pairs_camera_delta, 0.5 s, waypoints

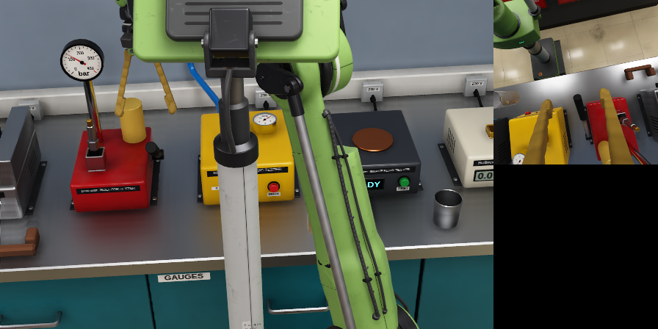R -215 -117 1700, 4 95 31, -100 5 -2, 96. Camera 1211, -4 -81 -59

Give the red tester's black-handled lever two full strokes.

done
